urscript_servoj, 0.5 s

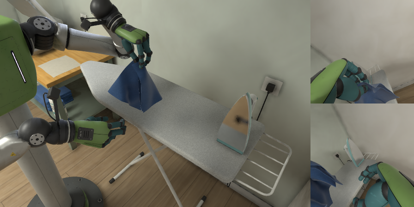R joints 64 32 -67 107 60 -39 83, 529 95 1105, -18 85 -50, 98 21 0, 42, tips 15 18 124, 23 75 126, 6 76 125, -10 41 66, -22 39 60. L joints 56 49 -18 128 46 -103 40, 513 274 1221, 33 1 -94, -94 -1 -33, 0, tips 14 -41 124, 24 -51 124, 2 -51 124, -10 -43 56, -22 -42 51. Camera 916 -253 1590, -43 65 -63, 83 55 0
servoj([1.1229, 0.5502, -1.1694, 1.8728, 1.0399, -0.6723, 1.4564]) # right
rq_move(143) # right
set_thumb([0.015, 0.018, 0.124]) # right
set_index([0.023, 0.075, 0.126]) # right
set_middle([0.006, 0.076, 0.125]) # right
set_ring([-0.010, 0.041, 0.066]) # right
set_little([-0.022, 0.039, 0.060]) # right
servoj([0.9725, 0.8554, -0.3201, 2.2398, 0.8085, -1.7936, 0.6983]) # left
rq_move(255) # left
set_thumb([0.014, -0.041, 0.124]) # left
set_index([0.024, -0.051, 0.124]) # left
set_middle([0.002, -0.051, 0.124]) # left
set_ring([-0.010, -0.043, 0.056]) # left
set_little([-0.022, -0.042, 0.051]) # left

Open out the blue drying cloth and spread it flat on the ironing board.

rq_move(144) # right
set_little([-0.020, 0.039, 0.060]) # right
rq_move(254) # left
set_thumb([0.019, -0.070, 0.109]) # left
set_index([0.021, -0.040, 0.119]) # left
set_middle([0.005, -0.039, 0.117]) # left
